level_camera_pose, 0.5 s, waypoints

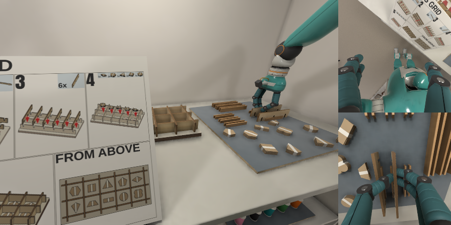R 422 212 501, -2 100 7, -25 -8 96, 0, tips 0 -8 145, 12 9 146, -12 9 146. L -273 -190 -41, 0 100 0, 70 0 72, 126, tips 0 75 145, 12 -74 147, -12 -74 147. Base. Head -46 25. Camera 264, 0 42 91, 100 0 0
R606553375498600507475492596000t500500500i500500500m500500500 L432452240500600500570500572126t500500500i500500500m500500500 B500500500 E500500

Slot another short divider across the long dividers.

R603541375498600507474492596000t500522487i500482490m500483491 L432453240500600500570500572126 B501500500
